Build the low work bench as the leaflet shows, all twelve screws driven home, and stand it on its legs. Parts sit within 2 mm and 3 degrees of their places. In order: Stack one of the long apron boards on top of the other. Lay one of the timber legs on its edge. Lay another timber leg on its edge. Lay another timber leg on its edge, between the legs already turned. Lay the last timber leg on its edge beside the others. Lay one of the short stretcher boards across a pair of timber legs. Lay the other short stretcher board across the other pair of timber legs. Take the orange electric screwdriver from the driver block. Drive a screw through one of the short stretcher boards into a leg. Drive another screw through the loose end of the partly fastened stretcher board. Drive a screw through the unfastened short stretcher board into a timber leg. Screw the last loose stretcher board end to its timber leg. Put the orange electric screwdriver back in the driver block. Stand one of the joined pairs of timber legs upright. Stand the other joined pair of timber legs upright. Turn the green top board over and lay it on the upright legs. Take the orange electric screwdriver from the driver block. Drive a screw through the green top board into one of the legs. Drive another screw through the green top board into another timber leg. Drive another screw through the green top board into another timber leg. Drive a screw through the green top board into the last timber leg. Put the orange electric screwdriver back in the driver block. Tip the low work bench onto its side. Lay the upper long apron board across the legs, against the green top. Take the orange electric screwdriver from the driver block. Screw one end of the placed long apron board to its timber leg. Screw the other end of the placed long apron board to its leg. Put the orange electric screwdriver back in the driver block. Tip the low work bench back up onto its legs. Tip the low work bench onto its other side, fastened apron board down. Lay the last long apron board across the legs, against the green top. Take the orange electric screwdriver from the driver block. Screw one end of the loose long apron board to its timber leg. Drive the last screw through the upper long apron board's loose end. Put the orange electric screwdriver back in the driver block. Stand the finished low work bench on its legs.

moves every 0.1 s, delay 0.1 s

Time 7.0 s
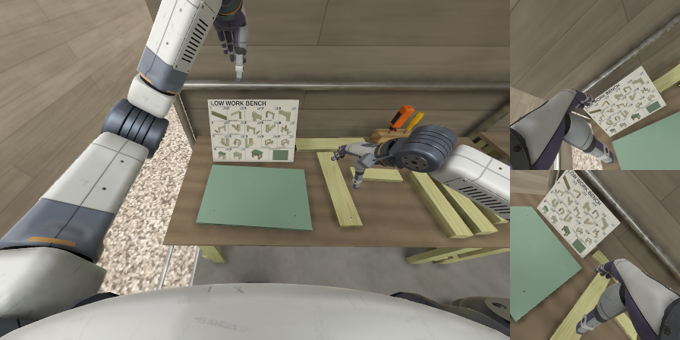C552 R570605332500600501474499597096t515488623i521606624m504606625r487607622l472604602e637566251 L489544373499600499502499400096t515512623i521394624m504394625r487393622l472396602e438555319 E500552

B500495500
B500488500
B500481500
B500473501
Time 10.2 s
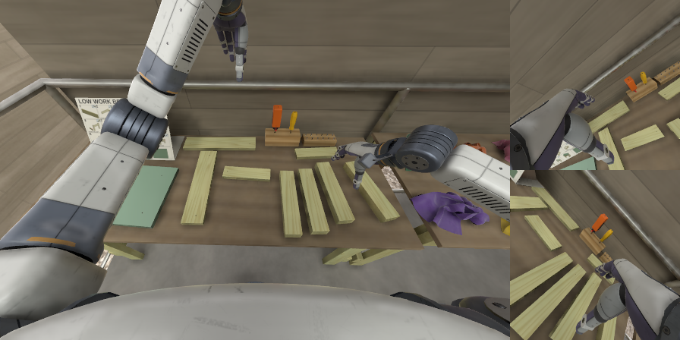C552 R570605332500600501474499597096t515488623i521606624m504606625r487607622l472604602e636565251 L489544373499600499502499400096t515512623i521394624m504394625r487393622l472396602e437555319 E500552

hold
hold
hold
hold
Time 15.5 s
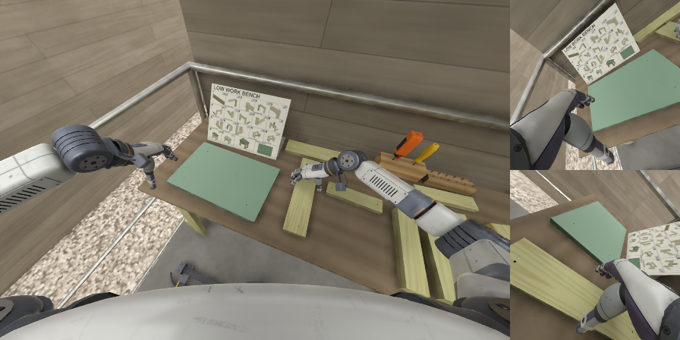C552 R552652346500600500407500536096t515488623i521606624m504606625r487607622l472604602e617595271 L426605332499600500476500403096t515512623i521394624m504394625r487393622l472396602e360561250 E500552

R500520499
R500524499
R499523499
R500518499
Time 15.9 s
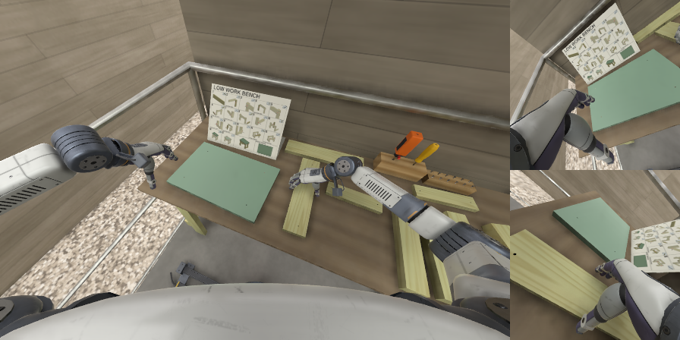C552 R553660346500600500407500536096t515488623i521606624m504606625r487607622l472604602e615597271 L426605332499600500476500403096t515512623i521394624m504394625r487393622l472396602e360561250 E500552

R501512499
R501505500
hold
hold
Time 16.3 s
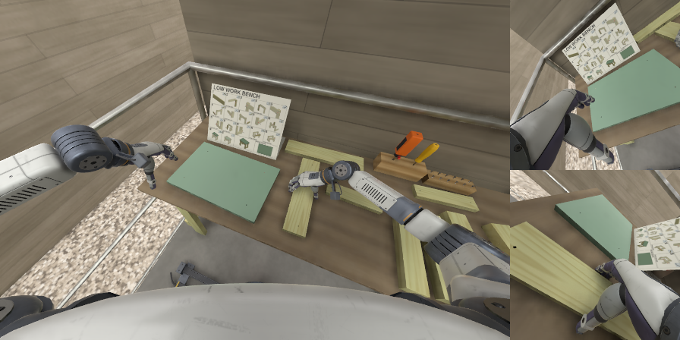C552 R553664346500600500407500536096t515488623i521606624m504606625r487607622l472604602e613599270 L426605332499600500476500403096t515512623i521394624m504394625r487393622l472396602e360561250 E500552

Rt500504501i500495501m500495500r500495500l500497502
hold
Rt500504501i500493501m500495500r500495500l500497502
Rt500506500i500495500m500495500r500495500l500496502
Rt500506500i500495500m500495500r500495500
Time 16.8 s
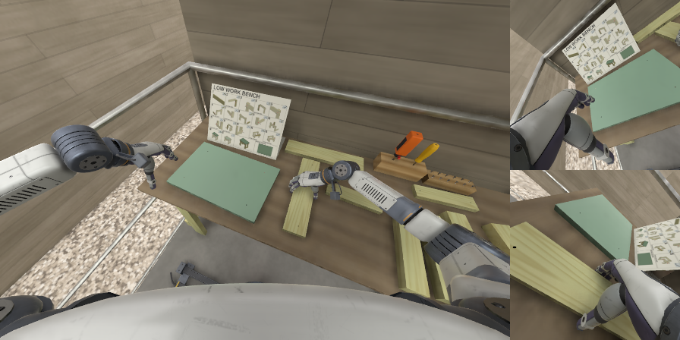C552 R553664346500600500407500536092t515493624i521598626m504601625r488601622l472601604e613599270 L426605332499600500476500403096t515512623i521394624m504394625r487393622l472396602e360561250 E500552

Rt500503500i500501500m500495500r500495500l500497501
Rt500499500m500495500r500495500
Rt500512502i500493501m500498500r500499500l500495502
Rt501536500i499481501m500493500r500496500
Rt503556493i499472500m500487500r500494501
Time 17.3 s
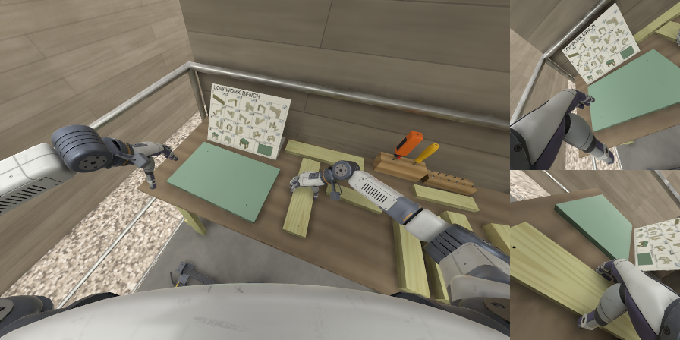C552 R553664346500600500407500536085t515496624i521596626m504596625r488596621l472595607e613599270 L426605332499600500476500403096t515512623i521394624m504394625r487393622l472396602e360561250 E500552

Rt503559489i499470499m500484499r500492501
Ri500469499r500491501
R500498500
R500494501i500468499r501491501
R500486501m501483499
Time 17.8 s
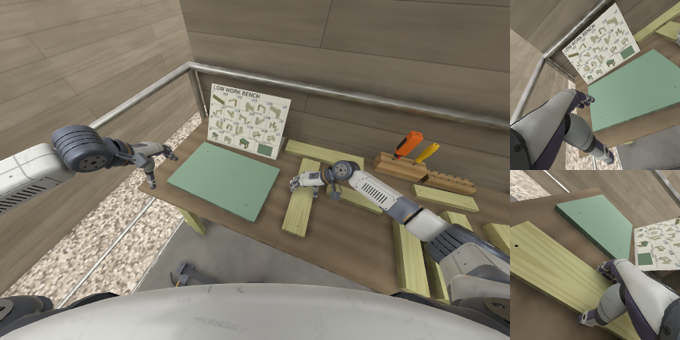C552 R553664346500600500407500536082t516499625i521596625m504597625r487597622l472593608e613599270 L426605332499600500476500403096t515512623i521394624m504394625r487393622l472396602e360561250 E500552

R500475500
R501468500
R502463503500502500500
R504465508500506500500
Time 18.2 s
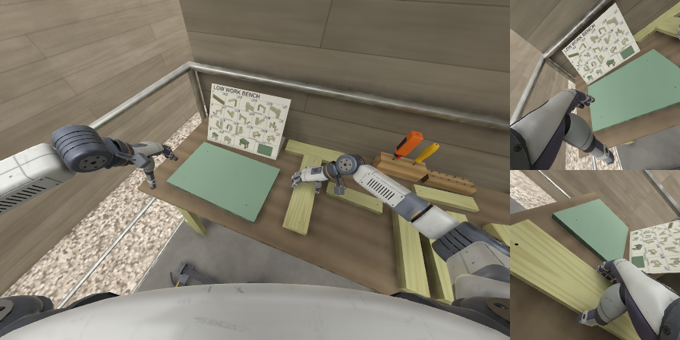C552 R553654346500600500407500536082t516500625i521597625m504597625r488597622l472593608e616596271 L426605332499600500476500403096t515512623i521394624m504394625r487393622l472396602e360561250 E500552

R507471513500510500500
R511481518500514500500
R514490523500517500500t501555489i499467499r500491501
R515496525500519500500
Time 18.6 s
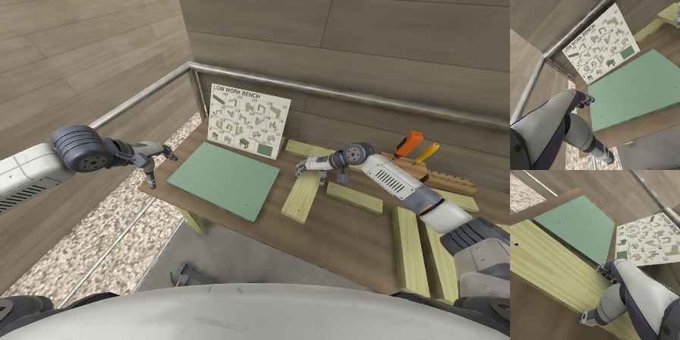C552 R556645351500600500412500548082t516500625i521597625m504597625r488597622l472593608e618592272 L426605332499600500476500403096t515512623i521394624m504394625r487393622l472396602e360561250 E500552

R516497527501520500500
R516497526501520500500
R514498525501520500500
R514499525500519499500
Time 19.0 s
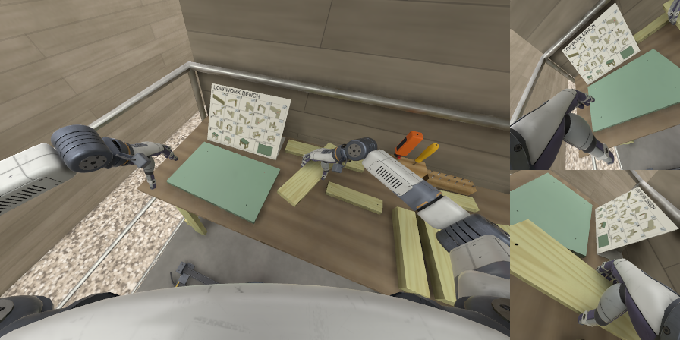C552 R562644363500600500431500572082t516499625i521597625m504597625r487597622l472593608e617592273 L426605332499600500476500403096t515512623i521394624m504394625r487393622l472396602e360561250 E500552

R513498526500519499500
R515498527501520500500
R515497527501520500500
R516497527501520499500
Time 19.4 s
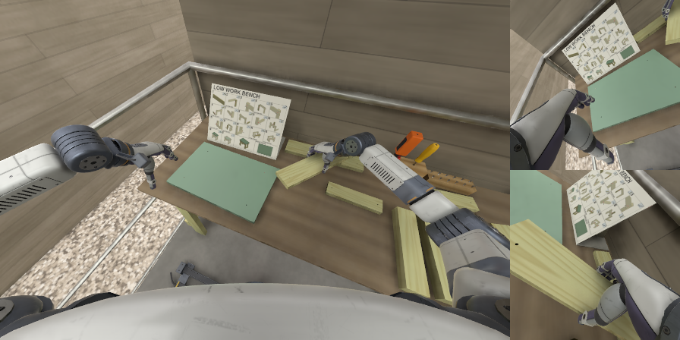C552 R568644374500600500453500588082t516499625i521597625m504597625r487597622l472593608e614593277 L426605332499600500476500403096t515512623i521394624m504394625r487393622l472396602e360561250 E500552

R516496526500519499500
R516497525500520500500t500555489r501492500 L500500500
R515498525501520500500
R515498526501520499500e487497517
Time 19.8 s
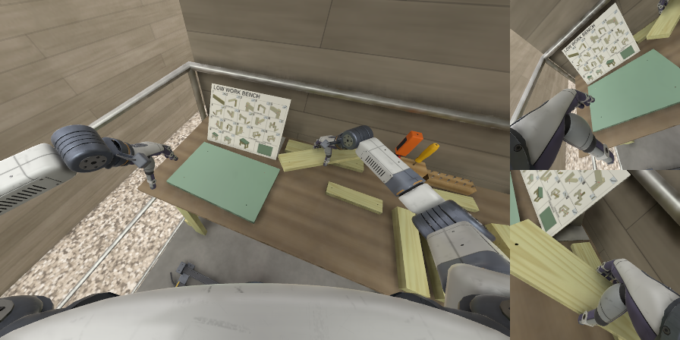C552 R575643385500600500480500598082t516499625i521597625m504597625r487597622l472593608e609594283 L426605332499600500476500403096t515512623i521394624m504394625r487393622l472396602e360561250 E500552

R515497526500519499500
R515496527500519499500
R515497526501520500500r501490501
R514498525501520500500
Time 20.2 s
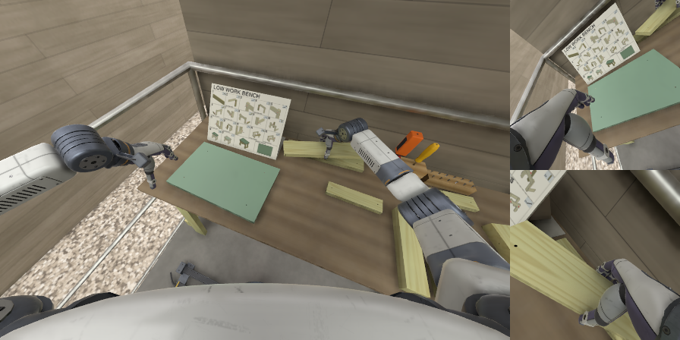C552 R581642396501600500507500600082t515499625i521597625m504597625r488597621l472593608e603592290 L426605332499600500476500403096t515512623i521394624m504394625r487393622l472396602e360561250 E500552

R513501522500518499500
R510506519500515499500
R508512515500512499500
R506518511500508499500
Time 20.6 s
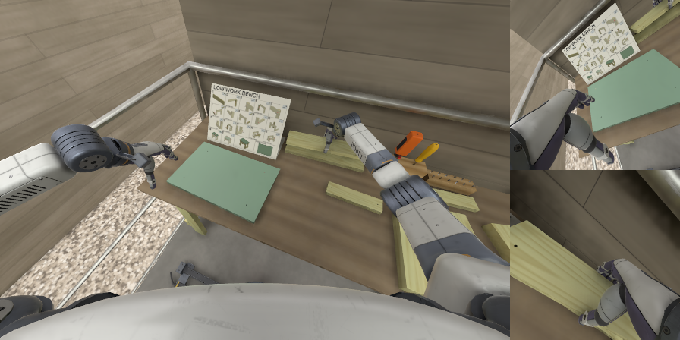C552 R586644404500600500531500595082t515499625i521596625m504597625r488597622l472593608e594590298 L426605332499600500476500403096t515512623i521394624m504394625r487393622l472396602e360561250 E500552

R503520506
R501518502
R501513500501500500500
R501508499
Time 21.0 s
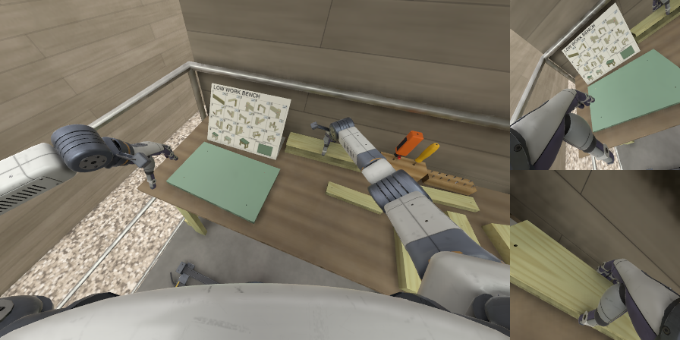C552 R587651407501600499535500594082t515499625i521596625m504597625r488597622l472593608e587590302 L426605332499600500476500403096t515512623i521394624m504394625r487393622l472396602e360561250 E500552

hold
hold
hold
hold
R500504500499501499500
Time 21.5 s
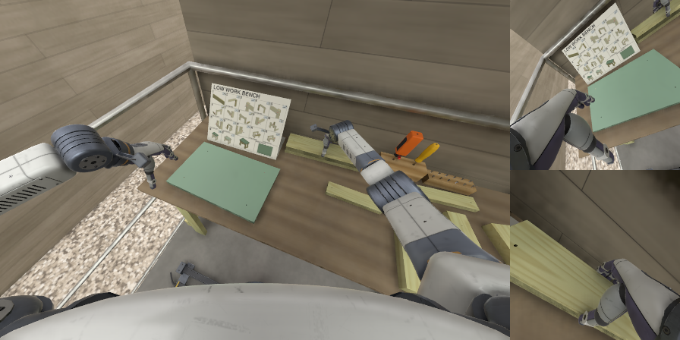C552 R587653407501600500535500593082t515499625i521596625m504597625r488597622l472593608e586591302 L426605332499600500476500403096t515512623i521394624m504394625r487393622l472396602e360561250 E500552

R500509500498501499500
R499513501498500499500
R500513502498500499500
R500511501
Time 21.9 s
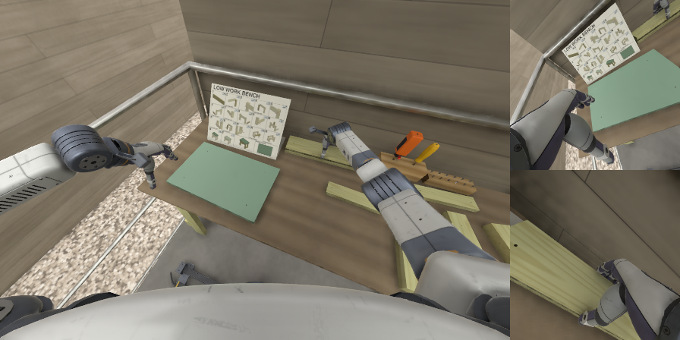C552 R587658407502600498536502593082t515499625i521596625m504597625r488597622l472593608e583590303 L426605332499600500476500403096t515512623i521394624m504394625r487393622l472396602e360561250 E500552

R500505500
hold
R500503499
Rt503555490i500466499m500482499r500491501
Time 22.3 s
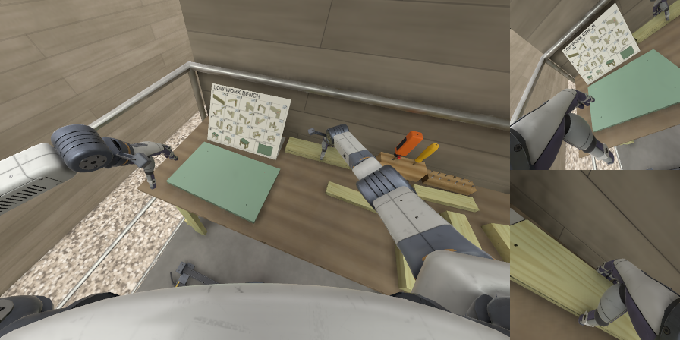C552 R588659408502600498536501593082t515499625i521597625m504597625r488597622l472593608e580589305 L426605333499600500476500403096t515512623i521394624m504394625r487393622l472396602e360561250 E500552

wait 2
R500504499t501529499i500483501m500491500r500495501
Rt499500500i499500500m500500501r501500500
Rt500498500i500502500m500502500r500502500l500502499
Rt500497500i500504500m500504500r500504500l500504499
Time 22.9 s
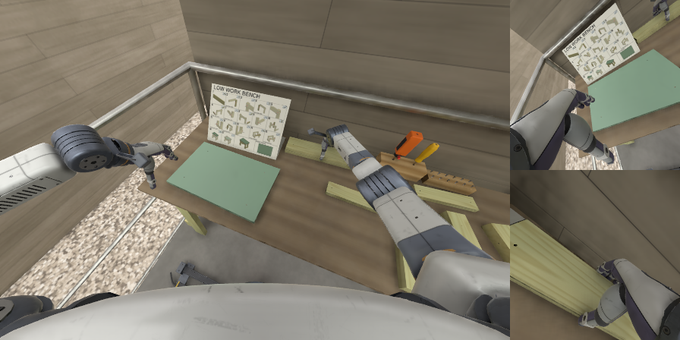C552 R588660408502600498536501593086t515497624i521598625m504598626r488598622l472593608e580590305 L426605333499600500476500403096t515512623i521394624m504394625r487393622l472396602e360561250 E500552

R500502499t500491499i500507499m500508500r500508500l500511495
Ri500507499m500508500r500508500l500511494
Rm500504500r500504500l500507496
Ri500501500
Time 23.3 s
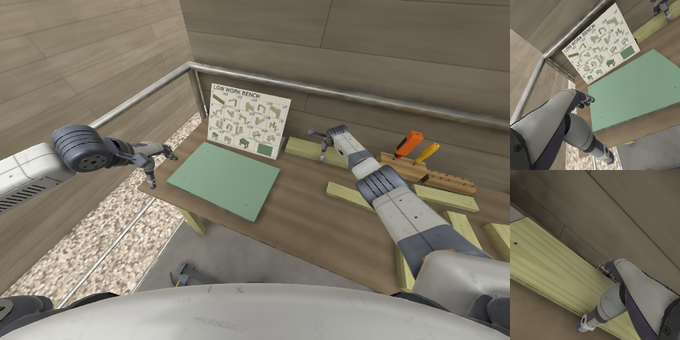C552 R587660407502600497536502593096t515488623i521607624m504607626r488607622l472603603e579589305 L426605333499600500476500403096t515512623i521394624m504394625r487393622l472396602e360561250 E500552

Ri500499500l500502499
hold
hold
hold
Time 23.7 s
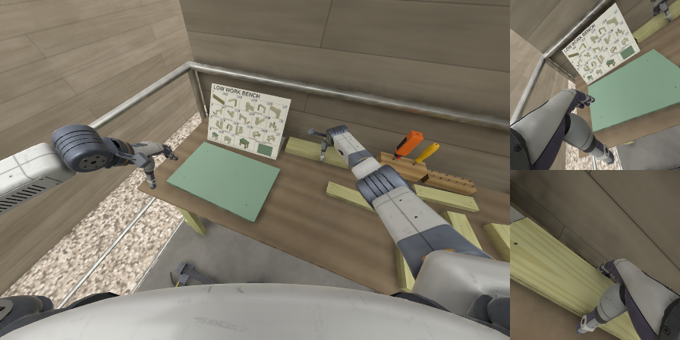C552 R587660407502600497536502593096t515488623i521606624m504607625r488607622l472605602e579589305 L426605333499600500476500403096t515512623i521394624m504394625r487393622l472396602e360561250 E500552

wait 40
R500498500
R500495500
R501489500
R501483500
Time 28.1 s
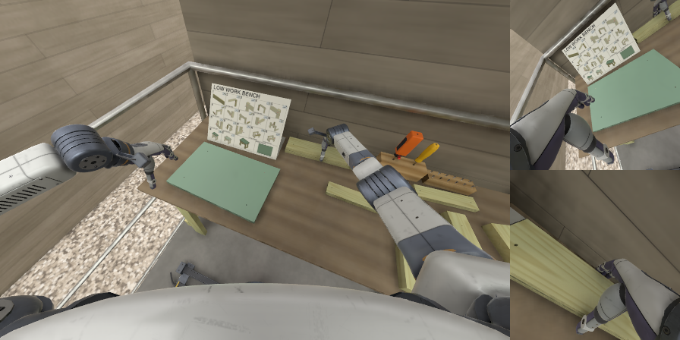C552 R587659407502600497536502593096t515488623i521606624m504607625r488607622l472605602e580589305 L426605333499600500476500403096t515512623i521394624m504394625r487393622l472396602e360561250 E500552

R501475501
R501468502
R500464502
R501465500
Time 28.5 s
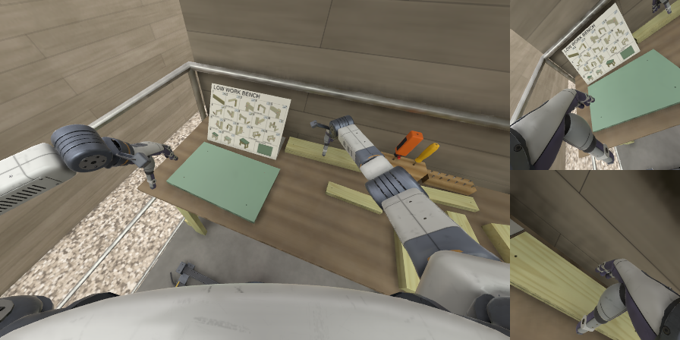C552 R588648408502600497536502593096t515488623i521606624m504607625r488607622l472605602e585589304 L426605333499600500476500403096t515512623i521394624m504394625r487393622l472396602e360561250 E500552

R500472499
R500479499e508493501
R499487500e505493501
hold
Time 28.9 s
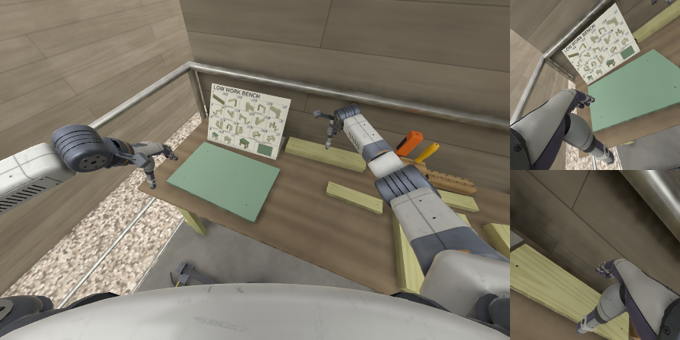C552 R588637408502600497536502593096t515488623i521606624m504607625r488607622l472605602e589586303 L426605333499600500476500403096t515512623i521394624m504394625r487393622l472396602e360561250 E500552

hold
R500500500
hold
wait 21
R498498494500498500500
